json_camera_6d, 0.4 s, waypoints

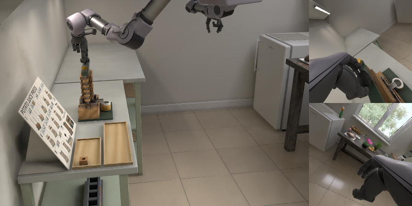R 382 -468 2281, 2 93 37, 100 -2 0, 39, tips 14 20 124, 23 74 125, 5 73 126, -11 40 66, -27 38 59. L -356 -228 1793, 2 93 37, 13 36 -92, 43, tips 15 -17 125, 23 -75 125, 5 -74 125, -12 -42 57, -28 -40 51. Base. Camera 757, -2 -93 -37
{"right": {"position": [0.382, -0.468, 2.281], "rotation": [-0.012, -0.371, 0.928, 1.000, -0.021, 0.005], "gripper": 0.039, "thumb": [0.014, 0.020, 0.124], "index": [0.023, 0.074, 0.125], "middle": [0.005, 0.073, 0.126], "ring": [-0.011, 0.040, 0.066], "little": [-0.027, 0.038, 0.059]}, "left": {"position": [-0.356, -0.228, 1.793], "rotation": [0.992, -0.065, 0.110, 0.126, 0.362, -0.924], "gripper": 0.043, "thumb": [0.015, -0.017, 0.125], "index": [0.023, -0.075, 0.125], "middle": [0.005, -0.074, 0.125], "ring": [-0.012, -0.042, 0.057], "little": [-0.028, -0.040, 0.051]}, "base": [0.000, 0.000, 0.000]}

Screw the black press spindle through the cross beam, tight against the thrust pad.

{"right": {"position": [0.383, -0.468, 2.281], "rotation": [-0.012, -0.372, 0.928, 1.000, -0.022, 0.004], "gripper": 0.040, "thumb": [0.015, 0.020, 0.124], "index": [0.023, 0.074, 0.125], "middle": [0.005, 0.074, 0.126], "ring": [-0.011, 0.040, 0.066], "little": [-0.027, 0.038, 0.059]}, "left": {"position": [-0.356, -0.227, 1.794], "rotation": [0.509, -0.331, 0.795, 0.861, 0.178, -0.477], "gripper": 0.050, "thumb": [0.015, -0.014, 0.125], "index": [0.023, -0.079, 0.125], "middle": [0.005, -0.078, 0.125], "ring": [-0.012, -0.040, 0.065], "little": [-0.027, -0.038, 0.057]}, "base": [0.000, 0.000, 0.000]}
